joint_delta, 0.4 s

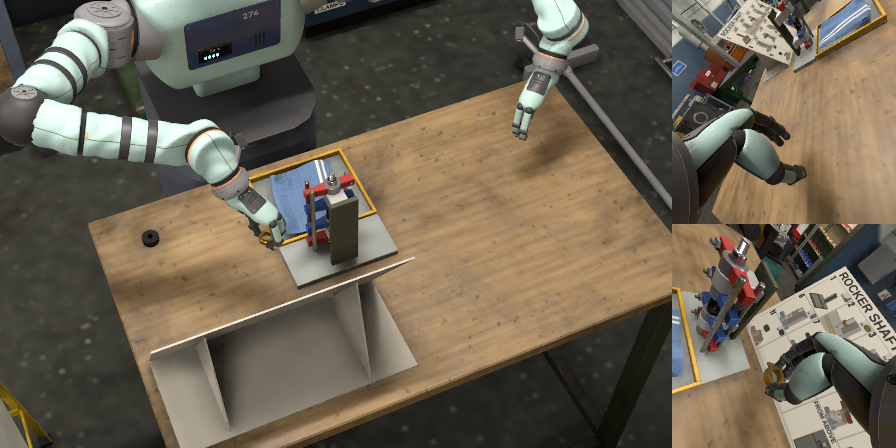R joints 107 65 -93 117 86 -57 72, 506 -95 136, 0 1 -100, 86 50 0, 20, tips 12 21 105, 18 55 106, 3 53 105. L joints 67 110 -77 98 158 -58 -51, 433 460 103, 0 0 -100, -64 77 0, 40, tips 13 -13 104, 18 -65 105, 3 -66 105. Torso joints 221. Base. Camera 1533 -394 1549, -56 24 -79, 40 92 -1

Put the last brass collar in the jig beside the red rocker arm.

R616419533454642413548485t501510498i499492497m500499500 L500499500500500501500499t500501500i500500500m500500500 B500500500
